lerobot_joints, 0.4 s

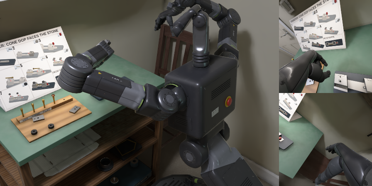R joints 133 59 -79 117 -88 98 -122, 431 -236 252, 0 0 -100, 100 0 0, 96, tips 15 -12 123, 21 106 124, 4 106 125, -13 107 122, -28 104 102. L joints 137 47 -120 117 72 -74 105, 530 208 98, 10 -15 -98, -86 -51 -1, 7, tips 15 -31 124, 16 -63 125, 6 -44 74, -10 -40 66, -21 -39 59. Torso joints 180. Camera -457 897 810, 57 -61 -55, -72 -69 2
{"right_j1.pos": 133.3, "right_j2.pos": 58.7, "right_j3.pos": -79.0, "right_j4.pos": 116.6, "right_j5.pos": -87.7, "right_j6.pos": 98.2, "right_j7.pos": -122.2, "right_grip.pos": 100, "right_thumb_x.pos": 15.0, "right_thumb_y.pos": -11.9, "right_thumb_z.pos": 123.1, "right_index_x.pos": 21.1, "right_index_y.pos": 105.6, "right_index_z.pos": 124.2, "right_middle_x.pos": 3.9, "right_middle_y.pos": 106.2, "right_middle_z.pos": 125.3, "right_ring_x.pos": -12.5, "right_ring_y.pos": 106.7, "right_ring_z.pos": 121.6, "right_little_x.pos": -28.2, "right_little_y.pos": 104.4, "right_little_z.pos": 102.2, "left_j1.pos": 137.3, "left_j2.pos": 46.7, "left_j3.pos": -119.8, "left_j4.pos": 116.9, "left_j5.pos": 72.2, "left_j6.pos": -74.0, "left_j7.pos": 105.3, "left_grip.pos": 8, "left_thumb_x.pos": 15.2, "left_thumb_y.pos": -30.8, "left_thumb_z.pos": 124.1, "left_index_x.pos": 15.7, "left_index_y.pos": -62.9, "left_index_z.pos": 125.4, "left_middle_x.pos": 6.2, "left_middle_y.pos": -43.5, "left_middle_z.pos": 74.0, "left_ring_x.pos": -9.8, "left_ring_y.pos": -39.9, "left_ring_z.pos": 65.6, "left_little_x.pos": -21.5, "left_little_y.pos": -38.7, "left_little_z.pos": 59.4, "t1.pos": 180.0}

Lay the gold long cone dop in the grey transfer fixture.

{"right_j1.pos": 133.0, "right_j2.pos": 58.8, "right_j3.pos": -79.1, "right_j4.pos": 116.8, "right_j5.pos": -88.0, "right_j6.pos": 97.9, "right_j7.pos": -122.1, "right_grip.pos": 100, "right_thumb_x.pos": 14.9, "right_thumb_y.pos": -11.9, "right_thumb_z.pos": 123.1, "right_index_x.pos": 21.1, "right_index_y.pos": 105.6, "right_index_z.pos": 124.2, "right_middle_x.pos": 3.9, "right_middle_y.pos": 106.2, "right_middle_z.pos": 125.3, "right_ring_x.pos": -12.6, "right_ring_y.pos": 106.7, "right_ring_z.pos": 121.6, "right_little_x.pos": -28.2, "right_little_y.pos": 104.3, "right_little_z.pos": 102.2, "left_j1.pos": 136.6, "left_j2.pos": 65.4, "left_j3.pos": -122.9, "left_j4.pos": 118.4, "left_j5.pos": 58.7, "left_j6.pos": -71.2, "left_j7.pos": 118.8, "left_grip.pos": 10, "left_thumb_x.pos": 15.3, "left_thumb_y.pos": -29.3, "left_thumb_z.pos": 124.4, "left_index_x.pos": 15.7, "left_index_y.pos": -64.4, "left_index_z.pos": 125.7, "left_middle_x.pos": 6.2, "left_middle_y.pos": -43.5, "left_middle_z.pos": 74.2, "left_ring_x.pos": -9.8, "left_ring_y.pos": -40.0, "left_ring_z.pos": 65.2, "left_little_x.pos": -21.3, "left_little_y.pos": -38.5, "left_little_z.pos": 59.7, "t1.pos": 182.1}
